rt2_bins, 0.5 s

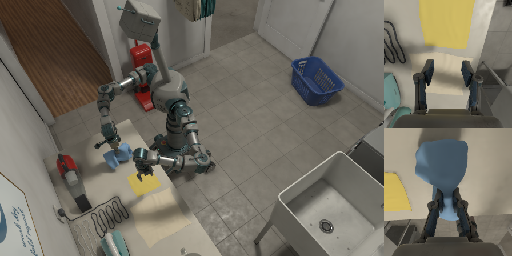R 501 135 863, -1 -1 -100, 0 -100 1, 15. L 432 423 924, 0 -1 -100, -100 -1 0, 54. Base. Camera 595 1156 2310, -32 -51 -80, -85 53 0

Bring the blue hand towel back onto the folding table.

0 128 82 85 128 127 129 231 128 128 128 128 128 128 111 128 128 128
